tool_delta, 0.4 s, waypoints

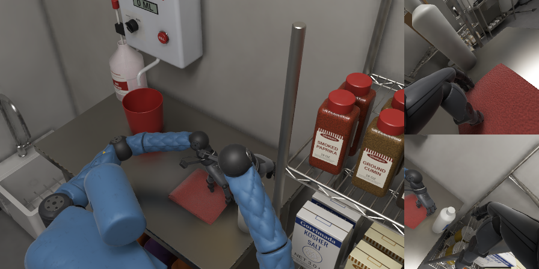R 97 849 718, 0 100 0, 64 0 77, 96, tips 17 -13 122, 29 106 124, 6 107 125, -18 107 121. L 18 1198 977, 1 100 0, -77 1 64, 61, tips 17 -7 124, 27 -84 125, 6 -85 125, -16 -85 121. Camera 2116, -3 68 73, 100 4 0

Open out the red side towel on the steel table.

R500501500 L499500504500500500491t500495500i500505500m500505500r500505500
